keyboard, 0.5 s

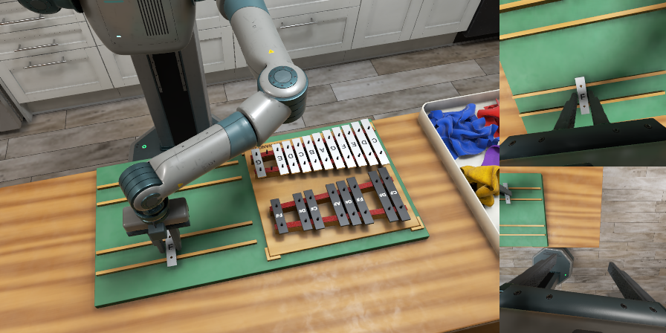R -660 586 576, 0 100 0, -100 0 -6, 128. L -216 885 398, 0 100 0, 98 0 18, 28. Base. Camera 1727, -3 82 57, 100 3 0

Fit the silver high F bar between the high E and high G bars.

L> d1 r10 x28
